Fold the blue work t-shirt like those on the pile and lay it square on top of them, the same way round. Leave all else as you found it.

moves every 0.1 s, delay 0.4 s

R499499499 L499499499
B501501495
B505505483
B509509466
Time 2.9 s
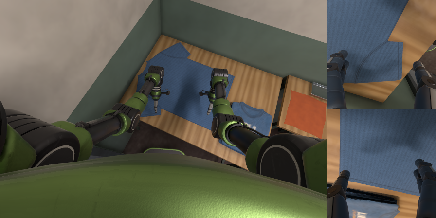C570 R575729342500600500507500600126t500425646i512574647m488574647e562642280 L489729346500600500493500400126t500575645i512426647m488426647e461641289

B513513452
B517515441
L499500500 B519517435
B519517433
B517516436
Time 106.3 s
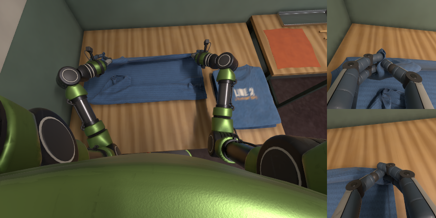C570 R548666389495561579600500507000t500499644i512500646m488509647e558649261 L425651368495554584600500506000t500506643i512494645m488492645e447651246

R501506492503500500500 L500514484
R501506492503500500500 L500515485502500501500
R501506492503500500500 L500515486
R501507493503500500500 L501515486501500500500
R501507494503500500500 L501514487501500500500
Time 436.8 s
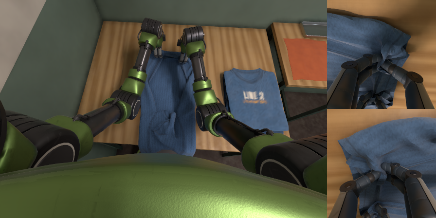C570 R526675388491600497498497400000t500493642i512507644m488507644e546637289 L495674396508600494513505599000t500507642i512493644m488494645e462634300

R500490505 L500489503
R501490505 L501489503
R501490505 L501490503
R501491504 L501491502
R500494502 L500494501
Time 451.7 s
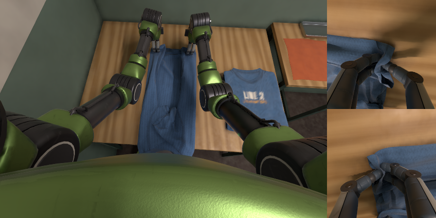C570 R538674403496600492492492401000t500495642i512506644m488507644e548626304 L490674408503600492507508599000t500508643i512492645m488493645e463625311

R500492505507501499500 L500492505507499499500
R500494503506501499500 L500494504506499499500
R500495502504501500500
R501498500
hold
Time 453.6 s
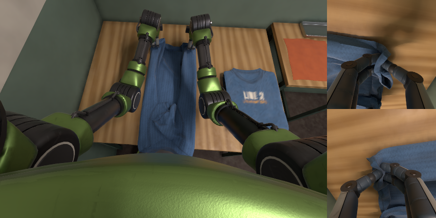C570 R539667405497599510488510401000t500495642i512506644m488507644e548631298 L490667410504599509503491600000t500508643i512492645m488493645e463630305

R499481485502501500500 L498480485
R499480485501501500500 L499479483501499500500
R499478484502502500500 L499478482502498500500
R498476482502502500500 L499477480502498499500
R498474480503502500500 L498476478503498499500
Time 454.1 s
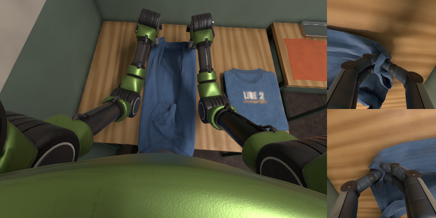C570 R538660400497599513487512402000t500495642i512506644m488507644e548634294 L489659404504599512501487599000t500508643i512492645m488493645e462633301

R498472480503502500500 L498474478503498499500
R499472479503502500500 L498472478503498500500
R499472478503502500500 L498472478503498500500
R498472478503501500500 L497471478503499500500
R498473477502501500500 L498472478503499500500
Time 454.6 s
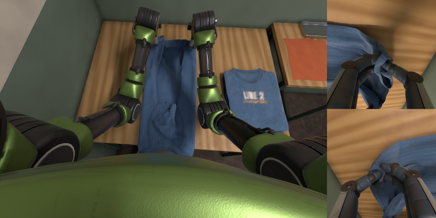C570 R538649393498598517484517403000t500495642i512505644m488507644e548637290 L488649396505598517498483599000t500508643i512492645m488493645e462637296

R498474478502501500500 L498473478502499500500
R498475480502502500500 L498476479502498500500
R499477482502502500500 L498478482
R499480485502501500500 L498481485502499499500
R500487490 L499487491
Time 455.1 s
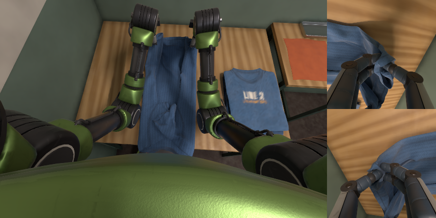C570 R537637383498598522481521404000t500495642i512505644m488507644e547639286 L487636386505597522496478598000t500507643i512492645m488493645e462639292

L499494495
hold
hold
hold
hold
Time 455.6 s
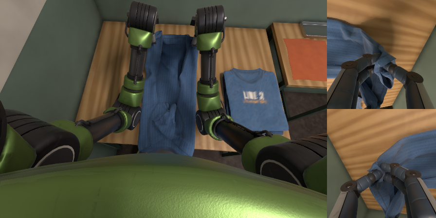C570 R537630378498597525480524405000t500495642i512505644m488507644e547639286 L487629381505597524494476597000t500507643i512492645m488493645e462639292

hold
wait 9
B494500500
B484500500
B472500500
B462500500
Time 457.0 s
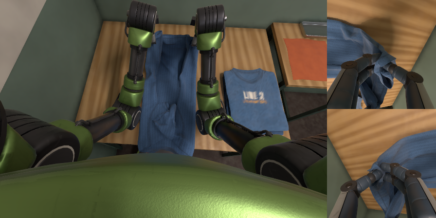C570 R537630378498597524480524405000t500495642i512506644m488507644e546639286 L487629381505597524494476597000t500507643i512492645m488493645e462639292

B453500500
B446500500
B440500500
B436500500
B435500500
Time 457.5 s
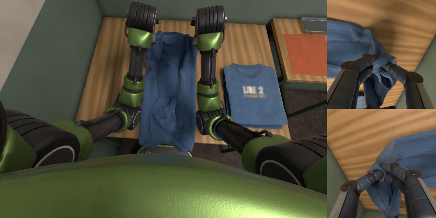C570 R537630377498597524480523405000t500495641i512505644m488507644e546639281 L486629380505597524494476597000t500507643i512493645m488493645e462639287

R500499498 B435500500
B438500500
B443500500
B449500500
B457500500
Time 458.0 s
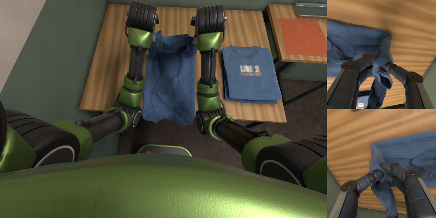C570 R537630377498597525480524405000t500495641i512505644m488507644e546639282 L487629380505597524494476597000t500507643i512493645m488493645e462639288

B466500500
B477500500
B489500500
hold
hold
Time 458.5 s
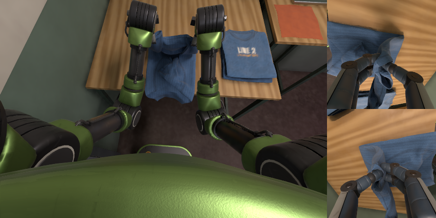C570 R537630378498597525480524405000t500495641i512505644m488507644e546639285 L487629381505597524494476597000t500507643i512493645m488493645e462639292

hold
hold
hold
hold
hold
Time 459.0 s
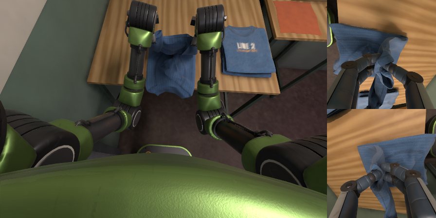C570 R537630378498597524480523405000t500495641i512505644m488507644e546639285 L487630381505597524494476597000t500507643i512493645m488493645e462639291

hold
hold
hold
hold
hold
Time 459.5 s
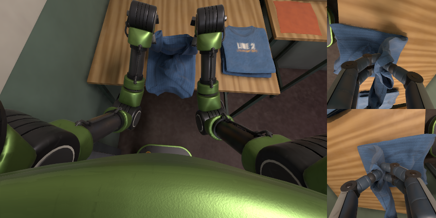C570 R537630377498597524480524405000t500495641i512505644m488507644e547639286 L487629381505597524494476597000t500507643i512493645m488493645e462639292

hold
R500503494501500500500 L499504494501500500500
R501506489503500500500 L498507489503500500500
R501509483504500500500 L497510484504500500500
R500510481505500500500 L496511481505500500500
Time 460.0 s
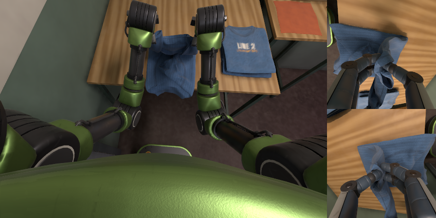C570 R537630377498597524480524405000t500495641i512505644m488507644e547639286 L487629381505597524494476597000t500507643i512493645m488493645e462639292

R500513479506500499500 L496514480506500499500
R500515478506500499500 L496516479506500499500
R501516477506500499500 L496517478506500500500
R501517477506500500500 L496518477506499500500
R501518476507500500500 L496519477507499500500
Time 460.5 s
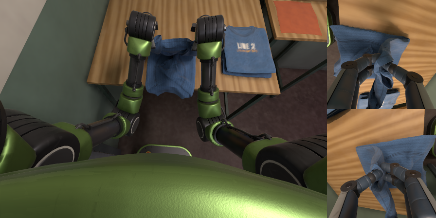C570 R537633372498596529480528406000t500495641i512505644m488507644e548644275 L485633375505596529494471596000t500507643i512493645m488493645e459644282

R500519476507500499500 L496519477507500499500
R500519477507501499500 L496520477507500499500
R500520477507501499500 L496519477508500499500
R500520478508500500500 L497520478508500500500
R499521478508500500500 L498520480508500500500
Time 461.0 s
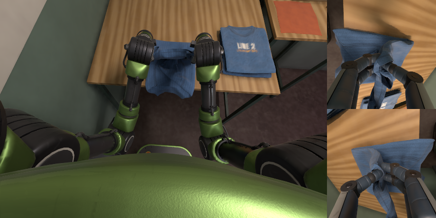C570 R537641362499592539480538410000t500495641i512505644m488507644e551650256 L484642366506592539493462592000t500507643i512493645m488493645e453650264

R499520479507500500500 L498520481507500500500
R499520480507500499500 L498519481507500499500
R499519482507500499500 L497519482507500499500
R499518483506500500500 L497518483506500499500
R499517485506500500500 L498517485506499500500
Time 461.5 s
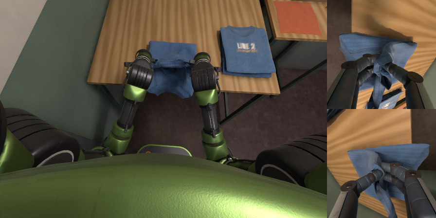C570 R537650353500587550480549415000t500495641i512505644m488507644e557651236 L482651357507587549493451587000t500507643i512493645m488493645e444651245

R499516486505500500500 L498516487505499500500
R500514488505500500500i500488494 L499514489505500500500
R501511490504500500500 L499512491504500499500
R500507494 L500507493
hold
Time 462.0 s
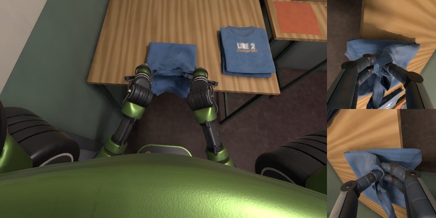C570 R537659346501581558480557420000t500495641i512505644m488507644e563649222 L481659350507581558492443581000t500507643i512493645m488494645e435649232

R500500499 L500500499
hold
hold
hold
hold
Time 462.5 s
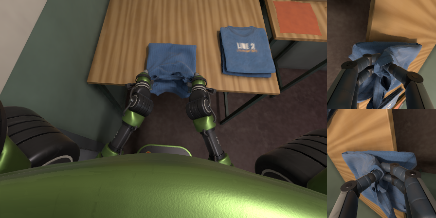C570 R537663343501579561481560423000t500495641i512505644m488507644e566648218 L481663347507579561491439579000t500507643i512493645m488494645e432648229

hold
R500502499502501500500 L500502498502500500500
R500505498503501500500 L500505497503500500500
R500509497505501500500 L499508497505499500500
R500510496505501500500 L498509497505499499500
R501511496506501500500 L499510496506499499500
R501510496506501500500 L499510496506499499500
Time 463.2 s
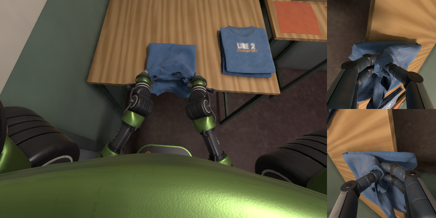C570 R537663343502578563480562424000t500495641i512505644m488507644e566648217 L481664347508578563491438578000t500507643i512493645m488494645e432648228

R500510496505500500500 L500509496505500499500
R499508497504500500500 L499507497504500499500
R500505498503500500500 L500504498
L500502498
R500500499
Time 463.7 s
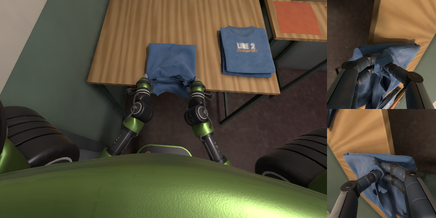C570 R537668342502572569479568430000t500495641i512505644m488507644e569646213 L480668346508572569489432572000t500507643i512493645m488494645e428647225

hold
hold
hold
R500499497t500516491 L500500497m500515493
R500500494t500508496i500496498m500493497 L499500494t500489494i500507496m500507496
R500500491t500488502i500513502m500510501 L499500492t500509501i500490501m500489501
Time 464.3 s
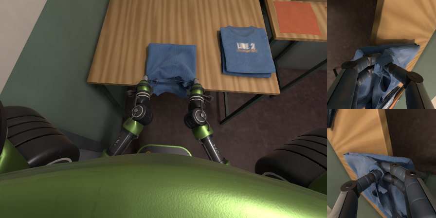C570 R537669341502570571479570431000t500495641i512505644m488507644e570646212 L480669345508571570489431571000t500507643i512493645m488494645e427646224

R499499490t500475504i500522503m500524503 L499500490t500524503i500477502m500477502
R499499489t500470504i500527503m500527503 L500500489t500528503i500474502m500474502
R499500488t500479502i500519501m500519501 L499500488t500520502i500481501m500481501
R499501487t500491500i500510500m500508500 L499501486t500508500i500492500m500491500
R499502486 L499502485500499500500
R499504483500501501500i500501500 L499503484
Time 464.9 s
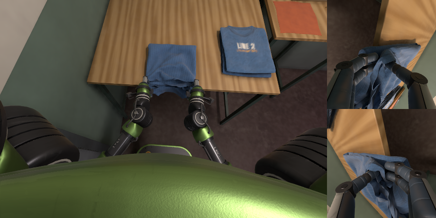C570 R537669338502570571479570431032t500475645i512523646m488525647e572645210 L480670342508571570489430571034t500526645i512475646m488476646e425645222

R500505481 L498505482500499499500
R500506479 L498506481
R500506480 L498506481
R499505486 L499504487
L499502493
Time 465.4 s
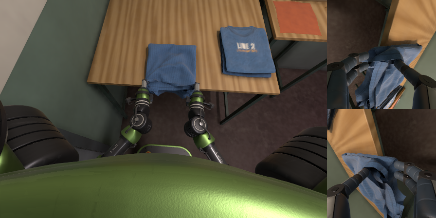C570 R537671331502570571478570432050t500466645i512533647m488533647e578642207 L480671335508571570488431571050t500534645i512467647m488467647e419643220

hold
hold
hold
hold
hold
